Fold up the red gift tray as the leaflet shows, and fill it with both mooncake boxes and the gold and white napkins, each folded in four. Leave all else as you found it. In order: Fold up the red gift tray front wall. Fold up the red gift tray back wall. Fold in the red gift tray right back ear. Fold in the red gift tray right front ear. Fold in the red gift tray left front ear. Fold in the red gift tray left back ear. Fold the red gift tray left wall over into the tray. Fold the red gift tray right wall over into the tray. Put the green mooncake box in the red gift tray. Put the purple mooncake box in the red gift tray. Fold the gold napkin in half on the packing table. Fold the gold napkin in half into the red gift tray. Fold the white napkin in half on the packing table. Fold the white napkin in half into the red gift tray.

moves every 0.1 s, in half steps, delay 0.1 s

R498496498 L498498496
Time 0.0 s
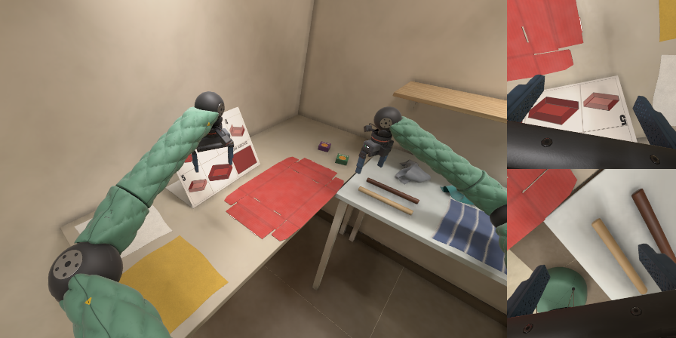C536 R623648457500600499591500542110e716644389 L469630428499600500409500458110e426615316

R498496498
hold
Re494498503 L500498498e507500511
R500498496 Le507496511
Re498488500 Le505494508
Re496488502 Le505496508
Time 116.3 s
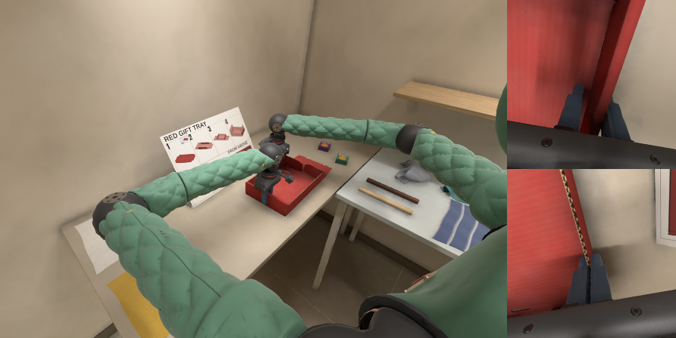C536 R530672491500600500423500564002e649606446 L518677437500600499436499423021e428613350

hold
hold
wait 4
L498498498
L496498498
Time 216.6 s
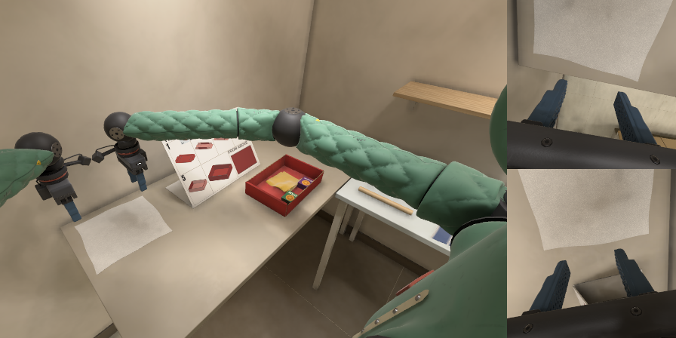C536 R407644416501600500426500568056e535586420 L371643381500600499573500431059e395577256

hold
L502498500
hold
hold
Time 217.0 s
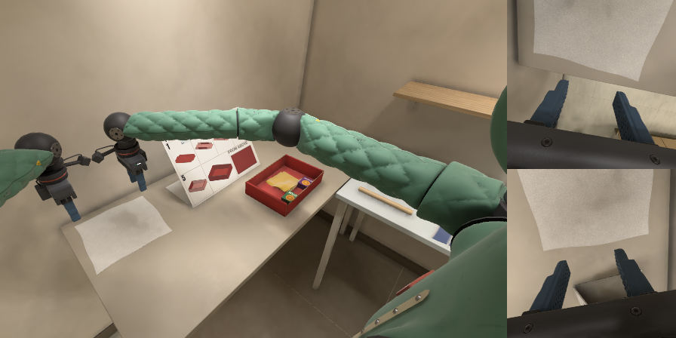C536 R406644416500600501427500568056e534586420 L371643381500600499573500431056e395577256

hold
hold
hold
R506496502 L504496502
L506496502
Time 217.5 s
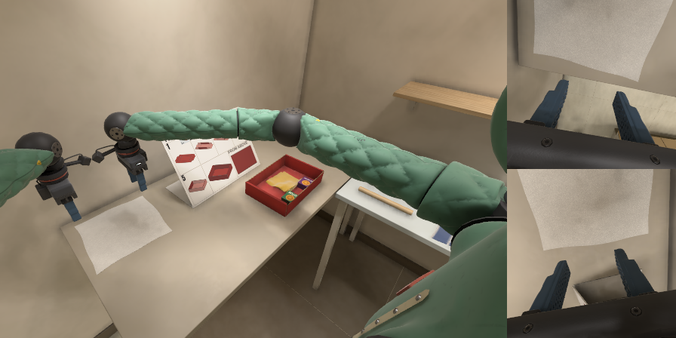C536 R407644416500600501427500568056e534586420 L371643381500600499573500431056e395577256

hold
hold
hold
R511540511500506500500 L505540508500506500500
R516584521500510500500 L508584519500510500500
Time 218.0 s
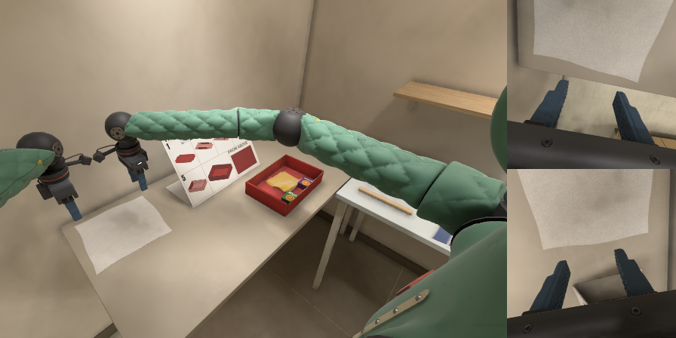C536 R407644416500600501427500568056e535586421 L371643381500600499573500431056e395577257

R514612521500508500500e489570487 L509610517500508500500
R505602508e486560481 L503602508500504500500
R504592498e480558476 L500594496
R502582496e478556472 L502580494
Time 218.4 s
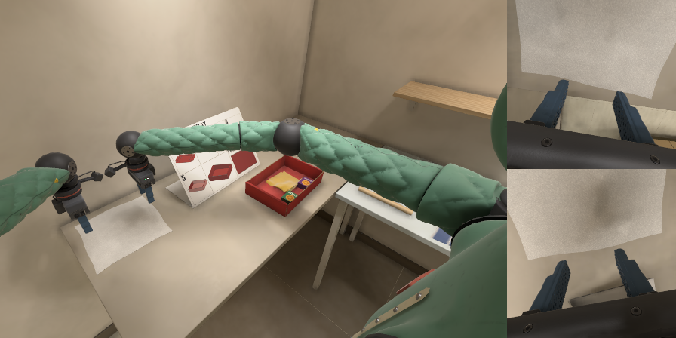C536 R409663420501600500430500571056e536596421 L372663384500600499569499428056e395585261

R502562498 L502560498
R504550500 L504548500
R504534500 L504534500
R502522500 L504522500
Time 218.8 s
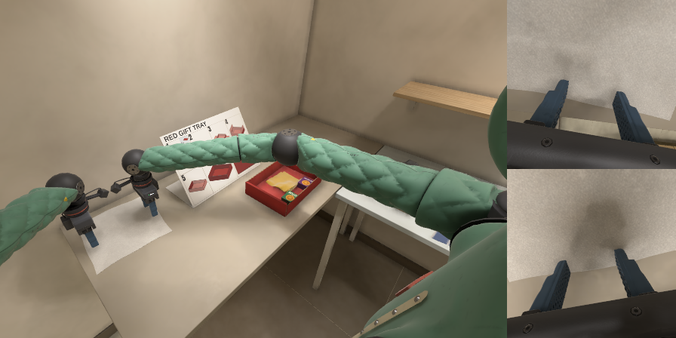C536 R409678419501600501430500571056e535604420 L372678384500600499569499428056e395591263

R502510498
hold
R504498498 L502498498
R504498498500500500490 L502498500500500500490
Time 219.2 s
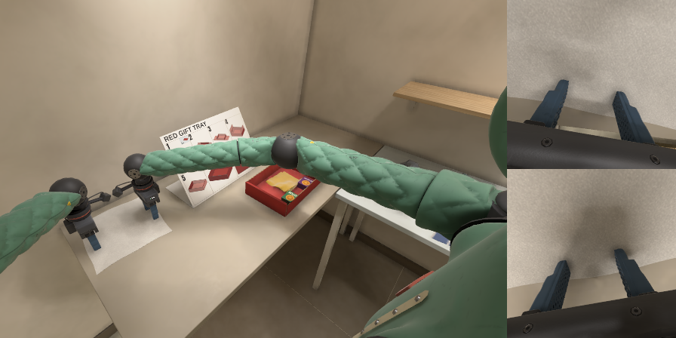C536 R409681419500600501430500571056e535606419 L372681384500600499569500428056e395593263

R502498500500500500490 L502498500500500500490
hold
hold
hold
